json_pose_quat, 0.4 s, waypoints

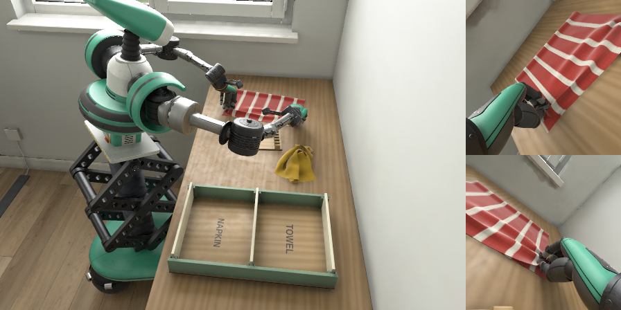R 628 -252 13, 27 21 -94, 75 56 34, 0, tips 16 54 119, 24 58 126, 3 53 124, -12 50 122, -27 53 110. L 460 -24 19, -13 -7 -99, -89 -43 14, 0, tips 12 -54 118, 24 -54 125, 3 -60 126, -13 -52 122, -28 -53 109. Base. Camera -324 -1186 975, 43 62 -66, 82 -57 0
{"right": {"position": [0.628, -0.252, 0.013], "rotation": [0.077, 0.441, 0.880, 0.156], "gripper": 0.000, "thumb": [0.016, 0.054, 0.119], "index": [0.024, 0.058, 0.126], "middle": [0.003, 0.053, 0.124], "ring": [-0.012, 0.050, 0.122], "little": [-0.027, 0.053, 0.110]}, "left": {"position": [0.460, -0.024, 0.019], "rotation": [0.062, 0.844, -0.531, -0.035], "gripper": 0.000, "thumb": [0.012, -0.054, 0.118], "index": [0.024, -0.054, 0.125], "middle": [0.003, -0.060, 0.126], "ring": [-0.013, -0.052, 0.122], "little": [-0.028, -0.053, 0.109]}, "base": [0.000, 0.000, 0.000]}

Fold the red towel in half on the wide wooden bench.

{"right": {"position": [0.626, -0.254, 0.012], "rotation": [0.073, 0.425, 0.888, 0.158], "thumb": [0.020, 0.078, 0.103], "index": [0.019, 0.035, 0.115], "middle": [0.004, 0.045, 0.120], "ring": [-0.012, 0.051, 0.122], "little": [-0.028, 0.054, 0.109]}, "left": {"position": [0.449, -0.031, 0.017], "rotation": [0.062, 0.853, -0.516, -0.036], "thumb": [0.020, -0.077, 0.103], "index": [0.020, -0.036, 0.115], "middle": [0.005, -0.047, 0.120]}}
